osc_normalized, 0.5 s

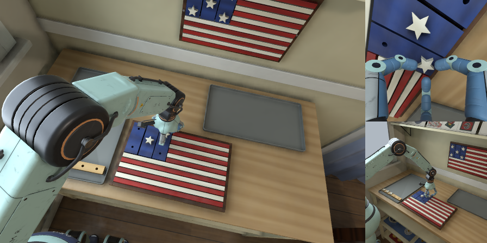R 503 -273 883, -1 0 -100, 99 -10 -1, 33, tips 0 -25 133, 21 12 133, -21 12 133. Base. Camera 160 -308 1647, 47 -3 -88, 14 -99 10

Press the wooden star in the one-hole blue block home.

[-0.045, 0.089, 0.031, 0.007, -0.011, 0.428, 0.53, 0.000, 0.000, 0.000, 0.000, 0.000, 0.000, 0.000, 0.000, 0.000, 0.000, 0.000, 0.000]
